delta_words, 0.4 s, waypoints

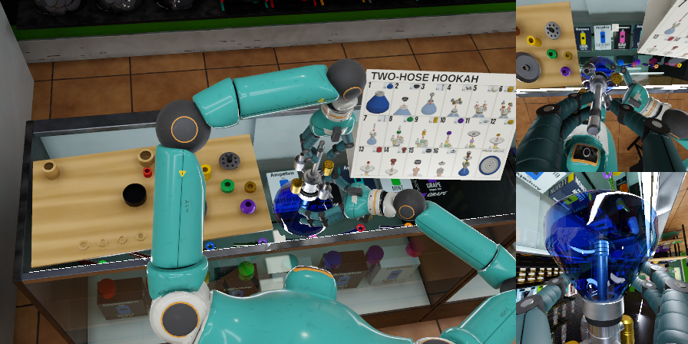R 210 1103 634, -86 42 29, -31 2 -95, 90, tips 0 -52 147, 12 62 148, -12 48 147. L 206 919 638, 0 100 1, 100 0 8, 19, tips 0 19 145, 12 -18 146, -12 -17 147. Base. Camera 1190, 6 84 54, 100 -7 0

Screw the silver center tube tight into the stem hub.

R left 1 down 9 tipright 1 close 15t500518499i500486502m500487499 L left 3 away 5 ccw 48 open 1t500500500i500500500m500500500 B499500500
